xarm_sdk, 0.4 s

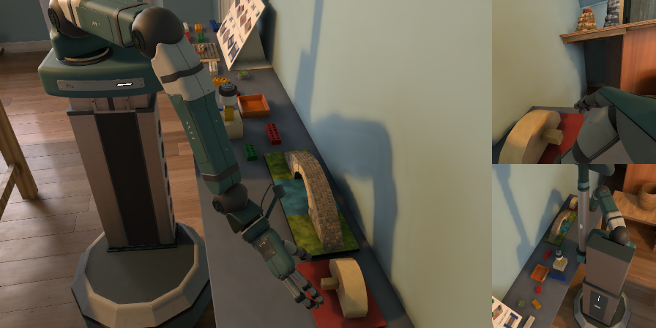R 583 507 859, 7 75 -65, 100 -5 5, 96, tips 15 -12 123, 21 106 124, 4 106 126. Base. Camera 1085 321 1565, -78 7 -62, 9 100 1
arm.set_servo_cartesian([583.0, 507.4, 858.7, 175.3, -49.0, 90.9])
arm.set_gripper_position(850)
arm.move_thumb(14.7, -11.7, 123.1)
arm.move_index(21.0, 105.7, 124.2)
arm.move_middle(4.2, 106.3, 125.8)
base.move(0.0, 0.0, 0.0)

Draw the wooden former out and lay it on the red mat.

arm.set_servo_cartesian([575.6, 456.2, 901.2, 174.4, -47.9, 89.7])
arm.move_thumb(14.8, -11.9, 123.4)
arm.move_index(20.9, 105.7, 124.3)
arm.move_middle(4.1, 106.6, 125.7)
